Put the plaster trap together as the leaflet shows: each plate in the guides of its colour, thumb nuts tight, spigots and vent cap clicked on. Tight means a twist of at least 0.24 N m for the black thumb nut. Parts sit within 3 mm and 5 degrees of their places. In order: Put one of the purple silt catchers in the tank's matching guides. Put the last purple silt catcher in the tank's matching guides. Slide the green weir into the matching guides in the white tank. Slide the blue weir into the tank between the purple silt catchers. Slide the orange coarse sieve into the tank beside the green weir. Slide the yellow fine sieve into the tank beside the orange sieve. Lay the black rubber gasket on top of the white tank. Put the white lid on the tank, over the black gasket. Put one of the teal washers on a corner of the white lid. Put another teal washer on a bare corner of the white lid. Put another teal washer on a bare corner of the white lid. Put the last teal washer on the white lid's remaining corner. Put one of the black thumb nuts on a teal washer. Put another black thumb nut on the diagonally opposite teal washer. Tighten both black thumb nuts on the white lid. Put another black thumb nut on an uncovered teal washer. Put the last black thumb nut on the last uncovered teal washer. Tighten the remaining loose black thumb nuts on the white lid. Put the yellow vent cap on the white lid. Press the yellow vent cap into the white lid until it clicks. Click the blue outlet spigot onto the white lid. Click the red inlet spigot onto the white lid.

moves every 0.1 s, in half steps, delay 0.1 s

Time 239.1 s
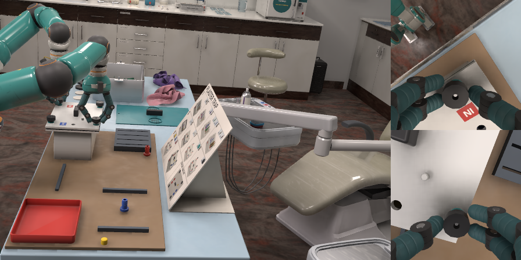C522 R432641615500600500589500546023t500479645i512521646m488519647e418590542 L393642654500600500554500584023t500521646i512480646m488481647e356583719

R500500500500508500500t500500499i500494500m500499500 L500500500500508500500t500500499i500505500m500501499
R500502500500546500500t500499499i500494500 L500500500500546500500t500500499i500505500e498494498
R500502500500586500500t500502499i500499500m500498499 L500500500500588500500t500492497i500503499m500507498
R500500500500606500500t500514495i500494497m500490496e492478502 L500500498500606500500t500480493i500511496m500516495
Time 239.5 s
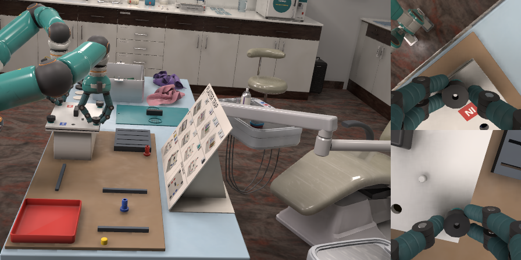C522 R432641615500600500595500532020t500480646i512516647m488518647e418589542 L393642654500600500565500576020t500521646i512485647m488482647e356582719

R500502500500612502500t500524490i500487494m500482493 L500500498500610500500t500470486i500519491m500523491
R500500500500612500500t500532483i500478489m500475488 L500500498498612500500t500467483i500522490m500525489
R500500500500610500500t500530484m500475489 L498500498498612502500
R502500500500610500500e490476503 L498500498500612500500t500469483i500521490e504504498
